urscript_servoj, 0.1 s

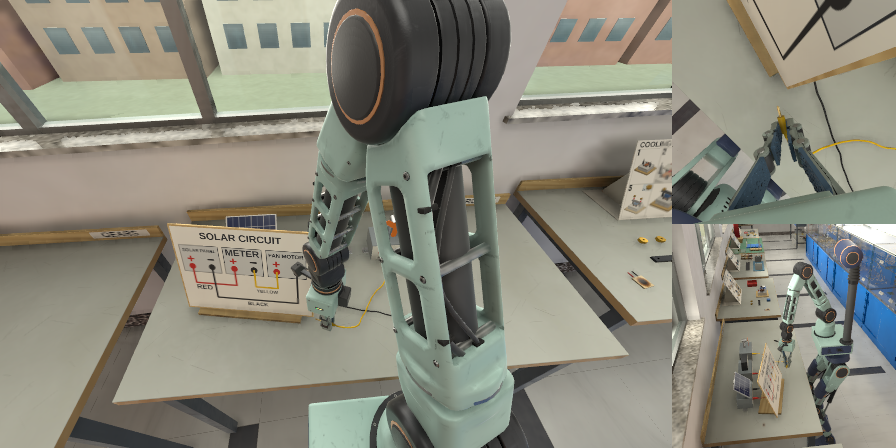R joints -19 24 5 141 -7 15 -37, 305 121 68, 0 0 -100, 92 -40 -1, 10. Torso joints 389. Base. Camera 1 128 728, 70 -6 -71, -9 -100 0
servoj([-0.3337, 0.4244, 0.0837, 2.4606, -0.1153, 0.2626, -0.6378])
rq_move(236)
set_torso([0.389])
set_base([0.000, 0.000, 0.0000])

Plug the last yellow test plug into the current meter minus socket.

servoj([-0.2907, 0.4191, 0.0608, 2.4188, -0.0653, 0.3065, -0.5931])
rq_move(255)
